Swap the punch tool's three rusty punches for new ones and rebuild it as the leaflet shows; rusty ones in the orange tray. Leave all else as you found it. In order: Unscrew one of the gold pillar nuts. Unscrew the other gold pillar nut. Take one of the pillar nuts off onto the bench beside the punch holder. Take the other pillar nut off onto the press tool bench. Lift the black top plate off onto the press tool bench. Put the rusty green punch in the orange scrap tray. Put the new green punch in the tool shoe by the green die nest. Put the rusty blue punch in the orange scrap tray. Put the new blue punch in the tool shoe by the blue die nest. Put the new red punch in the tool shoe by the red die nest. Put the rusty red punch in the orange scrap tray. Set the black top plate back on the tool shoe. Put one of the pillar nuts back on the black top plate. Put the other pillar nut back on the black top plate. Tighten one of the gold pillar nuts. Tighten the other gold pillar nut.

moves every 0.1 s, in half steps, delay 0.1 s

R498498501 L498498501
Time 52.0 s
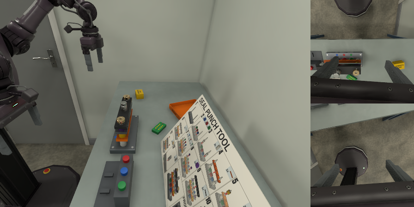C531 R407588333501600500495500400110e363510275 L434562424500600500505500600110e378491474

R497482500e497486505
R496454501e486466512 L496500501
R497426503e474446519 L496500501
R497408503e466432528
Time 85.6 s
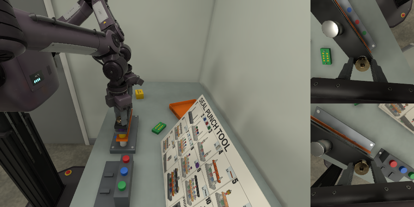C531 R471599372501600500555499416040e441507307 L468599418500600500426500568040e427494471

R497500500500568500500 L497498500500568500500
R497498500500532500500 L497500500500532500500
R497498500500510500500
hold
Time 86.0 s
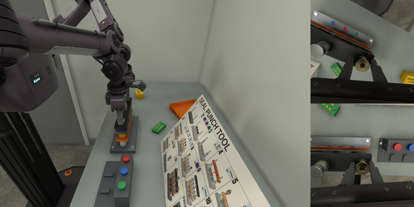C531 R471599372500600500515500401031e442509307 L468599418500600500461500592031e425491469

L499498498500500500500
hold
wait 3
R499498498500454500500 L499498498500454500500
R499498498500408500500e495484510 L499498498500406500500
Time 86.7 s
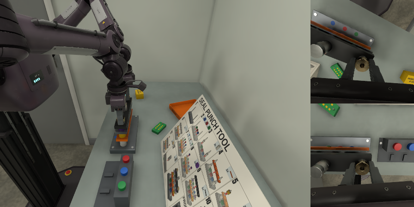C531 R471599372500600500515500401031e442509307 L468599418500600500462500592031e425491469

R499498498500392500500 L497498500500392500500
R499498498500390500500e492480512 L497498500500392500500
R497498497500390500500 L497498500500392500500
R499498496500388500500e492478512 L497498500500390500500
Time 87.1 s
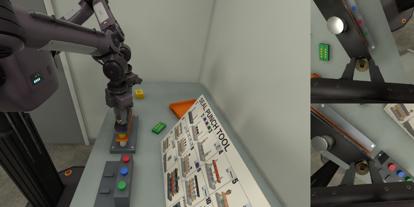C531 R471599372500600500578500438031e440505308 L468599418500600500408500540031e428496473

R499498496500390500500 L497498500500390500500
R500498497500390500500e490478513 L496498501500392500500e509518508
R500498497500390500500 L496498501500392500500
R500498497500390500500e489478515 L494498500500390500500
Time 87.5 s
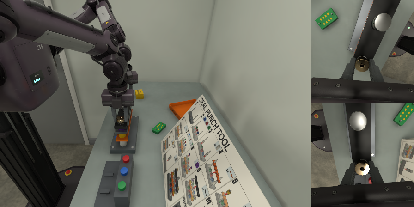C531 R471599372500600499599500517031e438500311 L469599418500600500409500459031e430501476

R500498497500390500500 L494498500500390500500
R500498497500390500500 L494498500500392500500
R500498497500390500500e499494508 L493498498500392500500e510518505
R500498497500390500500 L493498498500392500500e506510500
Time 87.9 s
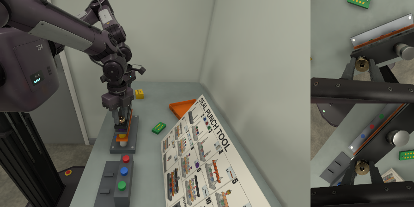C531 R471599372500600499554500584031e435496313 L469599418500600500470500405031e432506479

R500498497500390500500e503502503 L493498498501392502500e502498496
R500498497500390500500 L493498498500392500500
R502498499500390500500e505504503 L495498497500392500500e503500497
R502498499500390500500 L495498497498392501500e500494494
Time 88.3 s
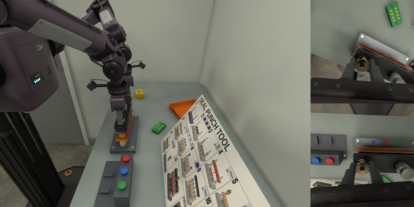C531 R471599372500600499463501593031e435495313 L469599418501600500559499419031e432507479

R502498499503390500500e504504502 L493498495498392501500
R500498500503390500500 L493498495498392501500e503500495
R500498500501390502500e503502503 L495496494498392501500e502498496
R500496500500390500500 L496496495500392500500e500498494
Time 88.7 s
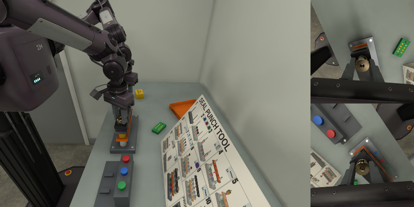C531 R471599372500600499411501545031e435495314 L469599418500600500598500479031e432507479

R500496500503388500500e503504500 L496494495498390501500e499496496
R500494500501390502500 L496494495497392500500
R499494498501390502500e504504499 L496492495500392500500e502498496
R499494498500390500500 L496492495500392500500e500494494
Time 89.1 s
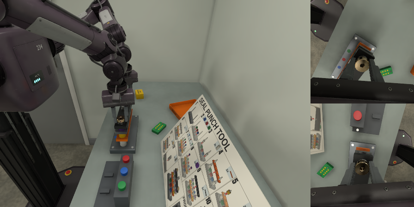C531 R471599372500600499407500464031e434494314 L468599418500600500581500559031e432507479

R499496498502392499500 L497494497500392500500e504508499
R497496500500398500500 L497496497499398498500
R497496500500436500500 L499498498499438498500
L499498498498478501500
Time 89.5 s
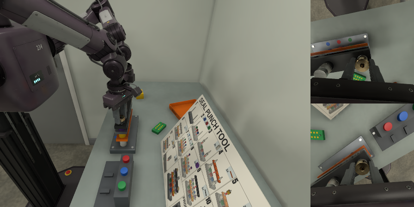C531 R471598372500600500463500407031e433492316 L468598418500600500513500599031e432508480

hold
hold
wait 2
R499498498
hold
